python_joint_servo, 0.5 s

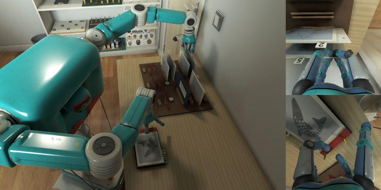R joints 93 10 -83 84 88 -80 -25, 382 74 812, 1 -1 -100, -45 89 -1, 24, tips 0 -20 112, 85 0 118, 0 18 111, -85 0 118. L joints 62 87 -65 59 99 -77 -30, 473 672 879, 11 5 -99, -95 28 -10, 9, tips 0 11 124, 11 0 124, 0 -11 124, -12 0 124. Torso joints 362. Base. Camera 526 -369 1549, -22 64 -74, 94 33 0
right.servo_j([1.624, 0.183, -1.455, 1.467, 1.538, -1.393, -0.434])
right.gripper.move(0.024)
right.move_thumb(0.000, -0.020, 0.112)
right.move_index(0.085, 0.000, 0.118)
right.move_middle(0.000, 0.018, 0.111)
right.move_ring(-0.085, 0.000, 0.118)
left.servo_j([1.075, 1.517, -1.126, 1.032, 1.726, -1.352, -0.517])
left.gripper.move(0.009)
left.move_thumb(0.000, 0.011, 0.124)
left.move_index(0.011, 0.000, 0.124)
left.move_middle(0.000, -0.011, 0.124)
left.move_ring(-0.012, 0.000, 0.124)
torso.move(0.362)
base.move(0.000, 0.000, 0.000)

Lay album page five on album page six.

right.servo_j([1.617, 0.523, -1.280, 1.823, 1.520, -1.242, 0.063])
right.gripper.move(0.056)
right.move_thumb(0.000, -0.034, 0.117)
right.move_index(0.094, 0.000, 0.110)
right.move_middle(0.000, 0.040, 0.120)
right.move_ring(-0.094, 0.000, 0.110)
left.servo_j([1.184, 1.555, -1.087, 1.025, 1.696, -1.501, -0.521])
left.gripper.move(0.000)
left.move_thumb(0.000, -0.013, 0.107)
left.move_index(-0.022, 0.000, 0.098)
left.move_middle(0.000, 0.023, 0.097)
left.move_ring(0.020, 0.000, 0.099)
